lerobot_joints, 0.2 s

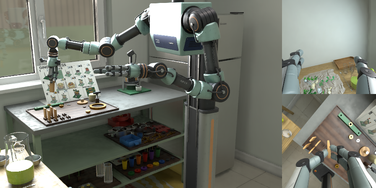R joints 45 33 52 19 -95 103, 597 -556 233, 9 -10 -99, -55 -83 4, 2, tips 0 -10 145, 12 9 146, -12 9 146. L joints -15 8 132 -3 -23 91, 548 250 419, 100 -2 9, -1 -98 -18, 126, tips 0 75 145, 12 -74 147, -12 -74 147. Torso joints 897. Base. Camera 949 1402 650, -42 -87 -26, -90 44 -1
{"right_j1.pos": 45.5, "right_j2.pos": 33.1, "right_j3.pos": 52.3, "right_j4.pos": 19.1, "right_j5.pos": -94.9, "right_j6.pos": 102.9, "right_grip.pos": 2, "right_thumb_x.pos": 0.0, "right_thumb_y.pos": -9.8, "right_thumb_z.pos": 144.9, "right_index_x.pos": 11.5, "right_index_y.pos": 9.4, "right_index_z.pos": 146.4, "right_middle_x.pos": -11.5, "right_middle_y.pos": 9.4, "right_middle_z.pos": 146.3, "left_j1.pos": -14.5, "left_j2.pos": 8.2, "left_j3.pos": 132.1, "left_j4.pos": -3.5, "left_j5.pos": -22.6, "left_j6.pos": 90.9, "left_grip.pos": 100, "left_thumb_x.pos": 0.0, "left_thumb_y.pos": 75.1, "left_thumb_z.pos": 145.4, "left_index_x.pos": 11.5, "left_index_y.pos": -74.1, "left_index_z.pos": 146.5, "left_middle_x.pos": -11.5, "left_middle_y.pos": -74.1, "left_middle_z.pos": 146.5, "t1.pos": 897.1, "forward.pos": 0.0, "left.pos": 0.0, "turn_left.pos": 0.0}

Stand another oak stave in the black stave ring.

{"right_j1.pos": 45.6, "right_j2.pos": 33.3, "right_j3.pos": 52.5, "right_j4.pos": 18.7, "right_j5.pos": -94.6, "right_j6.pos": 100.7, "right_grip.pos": 0, "right_thumb_x.pos": 0.0, "right_thumb_y.pos": 9.6, "right_thumb_z.pos": 134.6, "right_index_x.pos": 11.5, "right_index_y.pos": -6.2, "right_index_z.pos": 138.7, "right_middle_x.pos": -11.5, "right_middle_y.pos": -6.4, "right_middle_z.pos": 138.6, "left_j1.pos": -14.5, "left_j2.pos": 8.2, "left_j3.pos": 132.1, "left_j4.pos": -3.5, "left_j5.pos": -22.6, "left_j6.pos": 90.9, "left_grip.pos": 100, "left_thumb_x.pos": 0.0, "left_thumb_y.pos": 75.2, "left_thumb_z.pos": 145.4, "left_index_x.pos": 11.5, "left_index_y.pos": -74.1, "left_index_z.pos": 146.5, "left_middle_x.pos": -11.5, "left_middle_y.pos": -74.1, "left_middle_z.pos": 146.5, "t1.pos": 897.1, "forward.pos": -0.1, "left.pos": -0.1, "turn_left.pos": 0.0}
